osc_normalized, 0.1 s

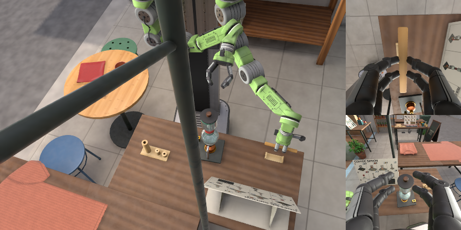R 416 178 1247, 84 -19 -51, -20 -98 3, 40, tips 18 -28 147, 18 28 147, -18 28 146, -18 -28 146. L 520 509 891, 5 0 -100, 97 -22 5, 12, tips 19 13 146, 18 -15 146, -18 -14 146, -18 14 146. Base. Camera 1244 261 2273, -52 -21 -83, -18 98 -13

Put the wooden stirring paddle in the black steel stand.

[0.001, -0.010, 0.002, 0.000, 0.000, 0.000, 0.37, 0.000, 0.000, 0.000, 0.000, 0.000, 0.000, 0.000, 0.000, 0.000, 0.000, 0.000, 0.000, 0.001, -0.007, 0.004, 0.000, 0.000, 0.000, 1.00, 0.000, 0.000, 0.000, 0.000, 0.000, 0.000, 0.000, 0.000, 0.000, 0.000, 0.000, 0.000, 0.000, -0.085, 0.000]
